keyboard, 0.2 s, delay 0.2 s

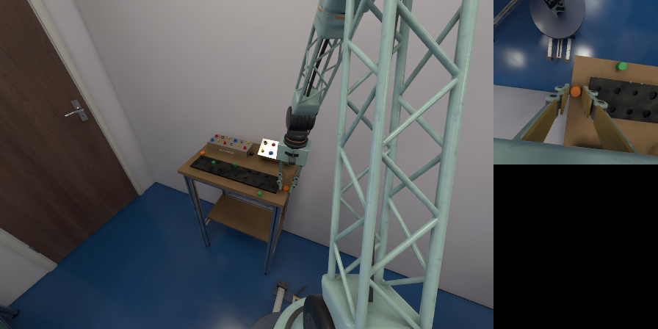R 188 609 591, 0 100 0, -91 0 41, 35. Base. Head -21 39. Camera 1523, 0 63 78, 100 0 0

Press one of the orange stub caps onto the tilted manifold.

> s1 x11
